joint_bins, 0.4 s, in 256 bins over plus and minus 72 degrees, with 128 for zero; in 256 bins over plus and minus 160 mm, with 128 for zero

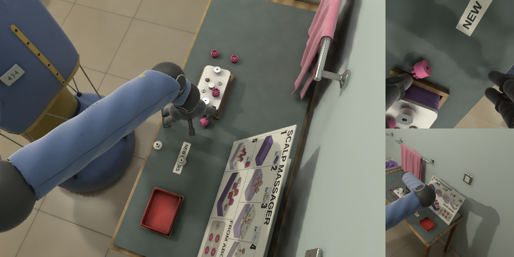R joints 118 11 -115 106 -54 27 -27, 655 135 50, -12 16 -98, -82 -57 1, 120, tips 0 -72 176, 15 70 178, -15 70 178. Torso joints 479. Camera 943 -239 1114, -23 30 -93, 87 48 -5

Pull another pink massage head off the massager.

127 128 128 129 128 127 128 200 128 128 128 128 128 128 128 128 128 128
